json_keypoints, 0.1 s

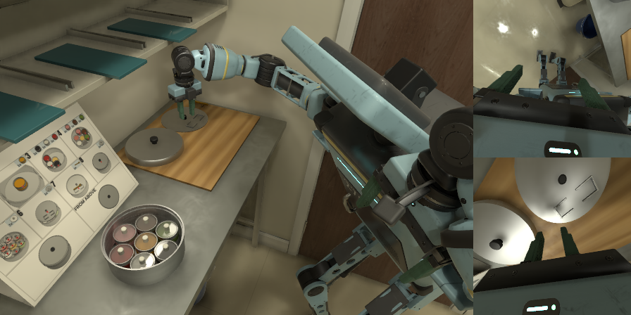R 458 -606 951, 0 1 -100, -92 -39 0, 34. L 308 218 1206, 1 -21 -98, -2 -98 21, 110. Base. Camera 619 430 1582, -26 -74 -63, -95 30 4
{"right": {"points": [458.0, -607.3, 1071.0, 482.2, -595.7, 951.1, 432.9, -616.9, 951.0]}, "left": {"points": [307.7, 243.3, 1323.4, 307.1, 154.4, 1219.8, 309.6, 281.5, 1192.4]}, "base": [0.0, 0.0, 0.000]}

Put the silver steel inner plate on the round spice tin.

{"right": {"points": [454.0, -656.1, 1065.0, 478.8, -647.0, 945.0, 428.3, -665.1, 945.1]}, "left": {"points": [307.7, 243.4, 1323.2, 307.0, 154.6, 1219.6, 309.5, 281.6, 1192.2]}, "base": [0.1, 0.1, 0.000]}
